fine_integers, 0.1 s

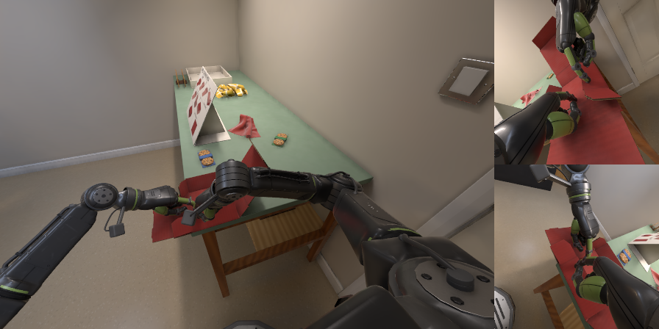R 394 -58 906, -14 -6 -99, 88 45 -15, 0, tips 33 78 95, 30 104 123, 5 41 64, -10 37 59, -22 37 54. L 505 41 855, 6 -23 -97, -10 97 -23, 0, tips 32 -78 94, 28 -110 121, 5 -40 64, -9 -37 58, -22 -37 55. Base. Camera 96 -34 1370, 69 -30 -65, -40 -92 0
39358,-5836,90579,-15982,-25997,1908,0,3255,7779,9478,2972,10387,12313,547,4055,6367,-957,3728,5902,-2184,3723,5406,50479,4143,85504,-1599,30678,-3625,0,3226,-7793,9407,2802,-11023,12089,528,-4035,6384,-946,-3732,5837,-2192,-3707,5498,0,0,0

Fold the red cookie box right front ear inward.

39481,-5994,90051,-16101,-25824,2225,0,3345,7747,9558,2686,11419,11997,547,4057,6358,-966,3699,5946,-2171,3724,5402,50435,4245,84859,-1552,30757,-3259,0,3218,-7787,9404,2902,-10123,12489,530,-4037,6375,-940,-3695,5905,-2139,-3719,5575,12,0,1
